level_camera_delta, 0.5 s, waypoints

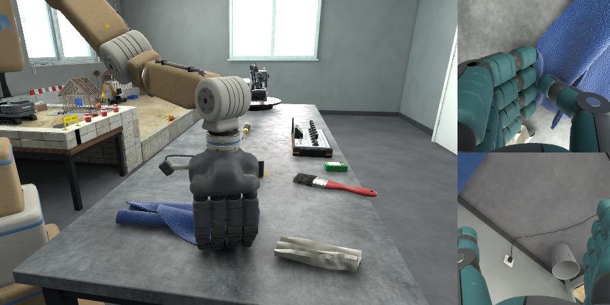R -511 191 59, 0 100 0, 82 0 57, 156, tips 0 -96 181, 43 93 184, 14 93 184, -14 93 184, -43 93 184. L -10 340 500, 0 100 -1, -9 1 100, 1, tips 0 19 180, 43 -7 184, 14 -7 184, -14 -7 184, -43 -7 184. Camera 368, 0 32 95, 100 0 0

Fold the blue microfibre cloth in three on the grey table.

R500500500500500500500 L500477508500517500499t500479491i500510496m500510496r500510496l500510496
